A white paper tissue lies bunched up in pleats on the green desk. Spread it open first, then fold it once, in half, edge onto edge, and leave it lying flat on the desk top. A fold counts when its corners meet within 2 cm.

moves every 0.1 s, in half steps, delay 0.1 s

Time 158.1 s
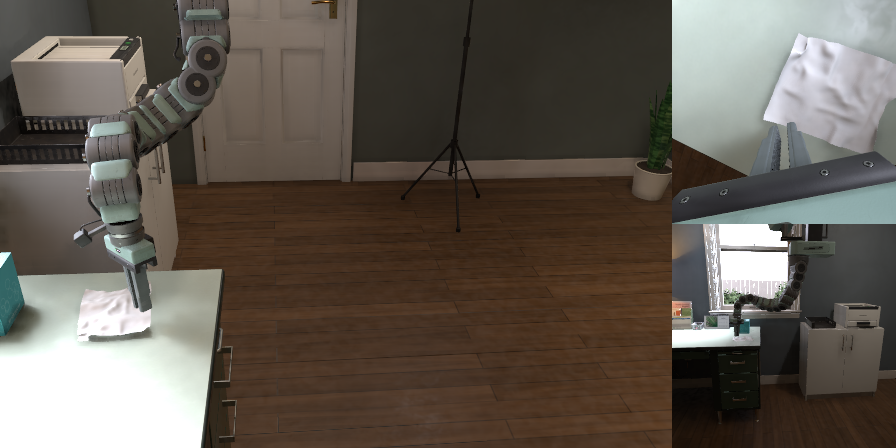C529 R407690504508599493428511569012e390622562

R494522482
R492526484
R494526490498502500500
R498526494
R498526500
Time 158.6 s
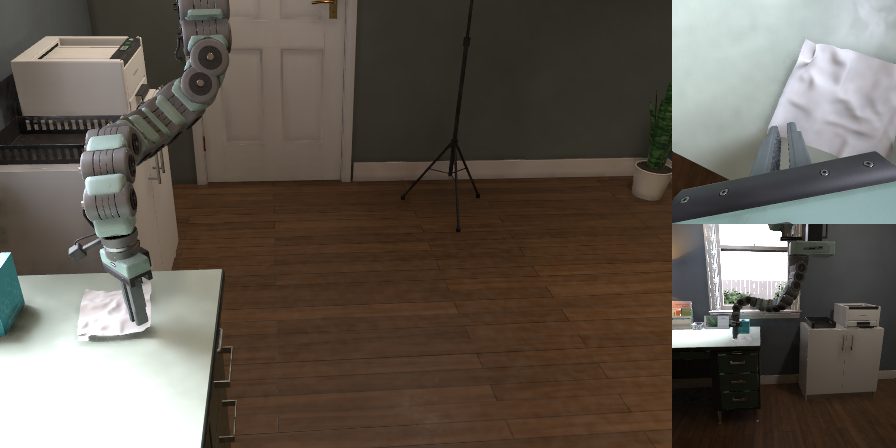C529 R405697500509599492430512570012e392624560

R500520498
R498514500
R500510500500500500508
R502504498
R506504496500500500516
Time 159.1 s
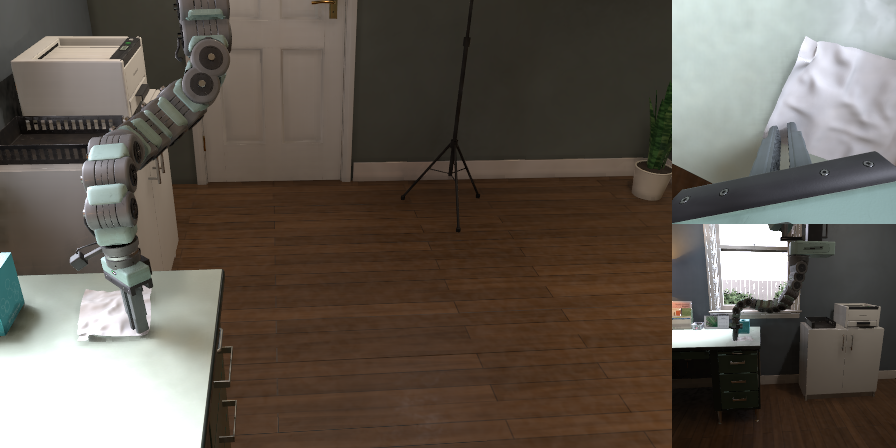C529 R405701499509599491430512570013e393626560

R508502496
R506504498500500500510
R506504496502500502500
R506506498504500504500
R506506496506500506500
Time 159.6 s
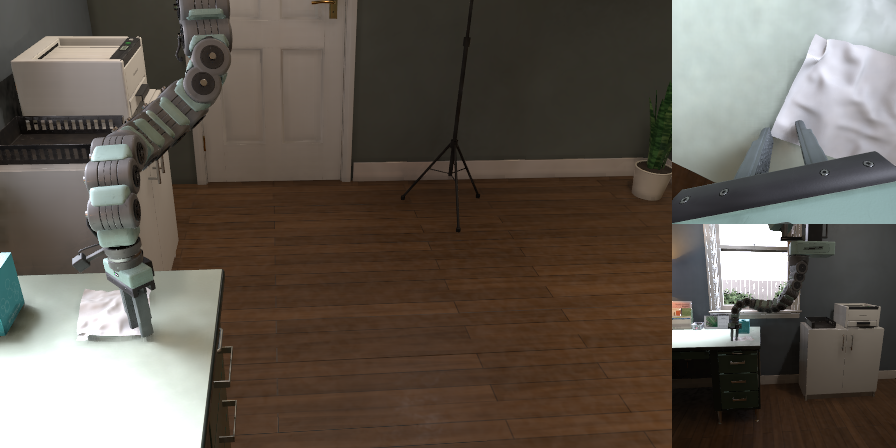C529 R406700498508599492430511570035e395626559

R502506500508500508500
R502506500508500508500
R502506500508500508500
R502506500506500506500
hold
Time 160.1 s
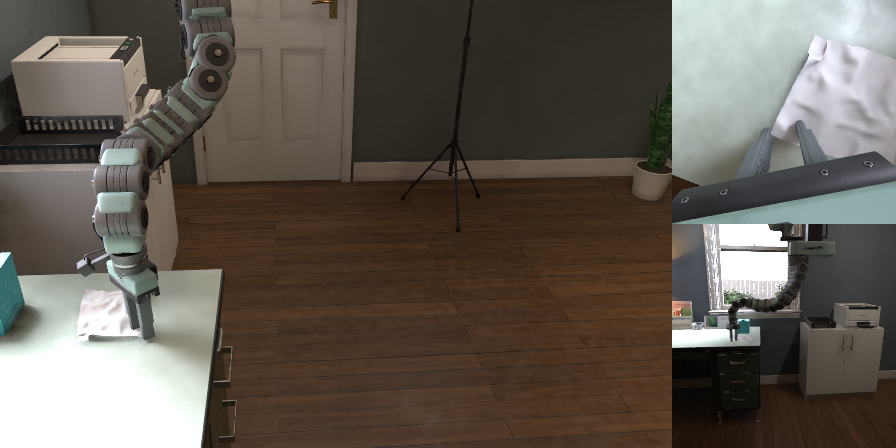C529 R407701497501600500429501570035e402624553

hold
hold
R500504502500500500494
hold
hold
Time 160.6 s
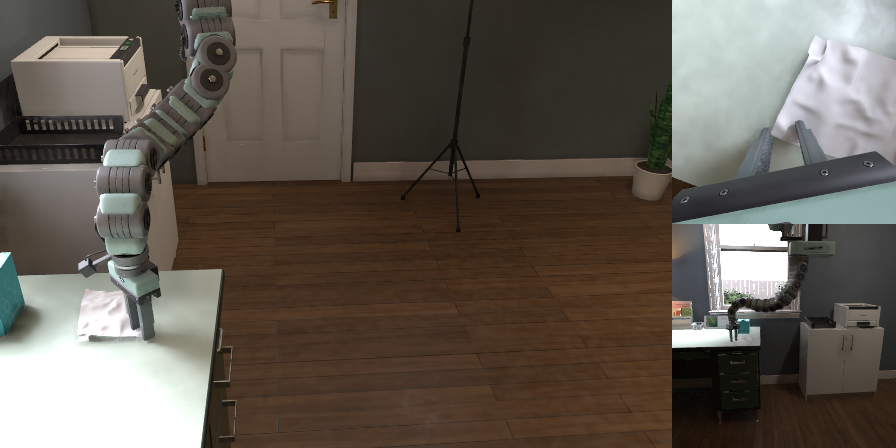C529 R407701497500600500429500570035e404623552

hold
hold
hold
R500504500500500500495
hold
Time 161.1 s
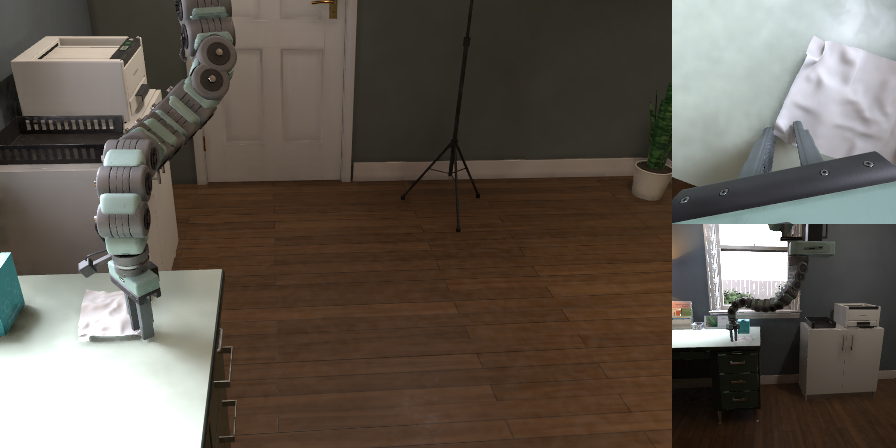C529 R407701497500600500429500570025e404623552

hold
R500504502
R500504502500502498497
hold
hold
